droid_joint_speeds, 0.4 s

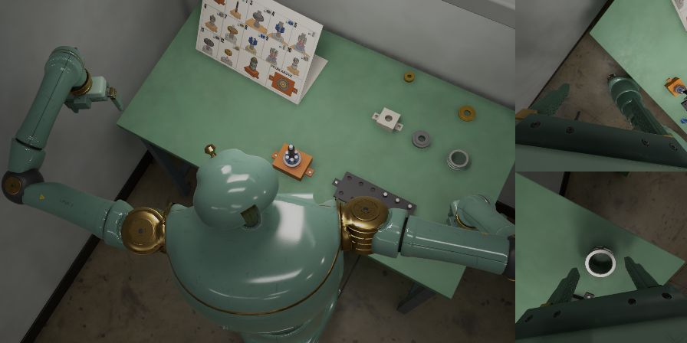R joints 68 110 -121 112 84 -43 -79, 125 -547 904, 0 0 -100, -99 -15 0, 82. L joints 107 74 -82 103 154 -141 86, 394 419 1251, 0 0 -100, 0 -100 0, 110. Torso joints 446. Base. Camera -265 -117 2548, 34 8 -94, 0 -100 -9

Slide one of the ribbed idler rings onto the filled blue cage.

[-0.01, -0.15, -0.13, -0.11, -0.10, 0.17, 0.05, 0.26, 0.00, 0.00, 0.00, 0.00, 0.00, 0.00, 0.00, 0.00, 0.000, 0.000, 0.000, 0.000]
